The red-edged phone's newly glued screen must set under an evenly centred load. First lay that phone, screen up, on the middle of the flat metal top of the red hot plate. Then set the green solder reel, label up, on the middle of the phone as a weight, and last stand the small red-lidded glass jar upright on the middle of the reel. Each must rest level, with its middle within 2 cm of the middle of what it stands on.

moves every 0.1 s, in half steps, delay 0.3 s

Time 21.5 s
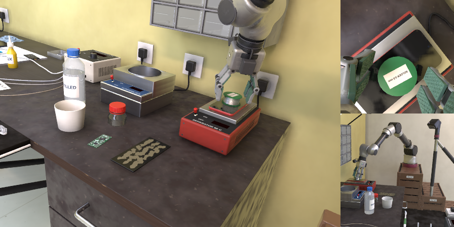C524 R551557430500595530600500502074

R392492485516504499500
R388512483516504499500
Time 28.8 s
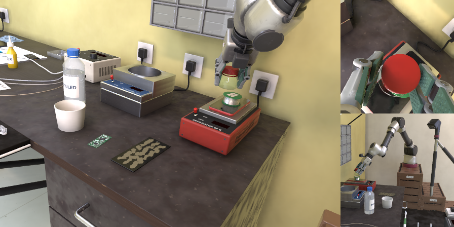C524 R549549430504580560600500493050

hold
hold
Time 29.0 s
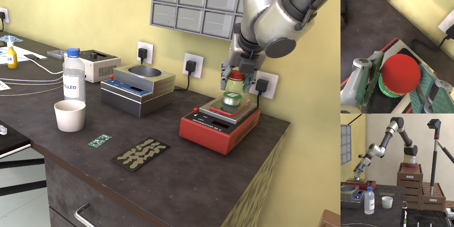C524 R552551430505580560600499493050

hold
hold
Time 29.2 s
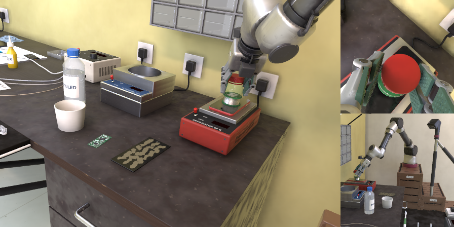C524 R552553430505580560600500493050

R501496499
R501498499
hold
R500498497
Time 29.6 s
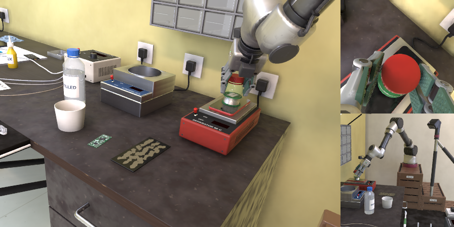C524 R552553430505580560600500493050

hold
hold
R500498497500500500534
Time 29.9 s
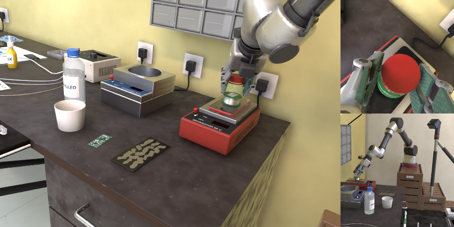C524 R552553430504580560600500493050

hold
hold
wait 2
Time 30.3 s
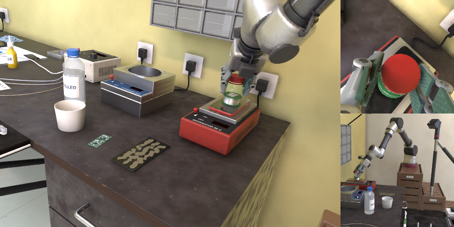C524 R552553430504580560600500493050

hold
R499488487
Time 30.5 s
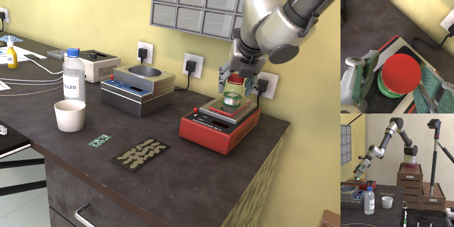C524 R552553430504580560600500493083

R499474466
R496456439
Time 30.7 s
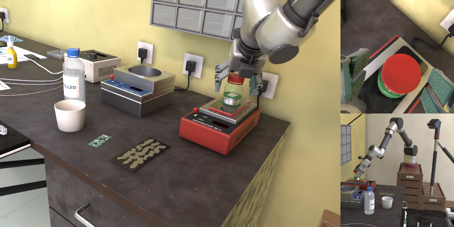C524 R552553430504580560600500493084

R494442416
R493442412
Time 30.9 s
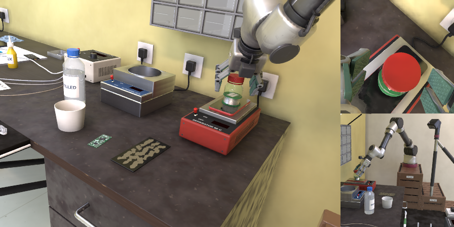C524 R552551428505580560600500493084

R497450422
R498466448
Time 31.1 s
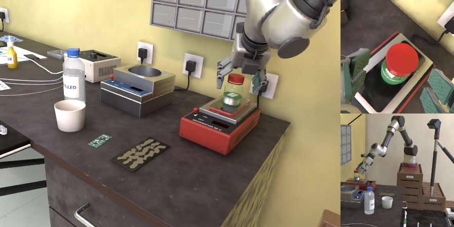C524 R551546420504579561600500493084

R500482473
hold
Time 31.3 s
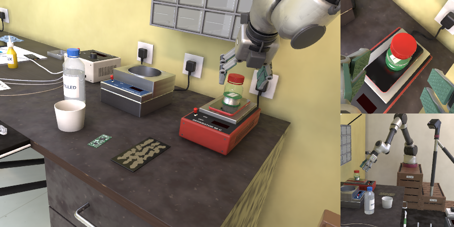C524 R550541412504579561600500493084

hold
hold
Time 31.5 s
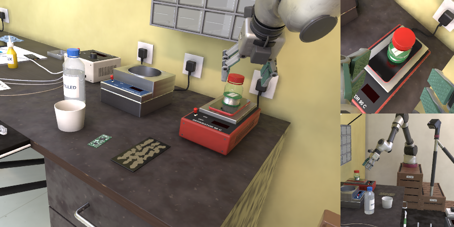C524 R550539410504579561600500493084

hold
hold
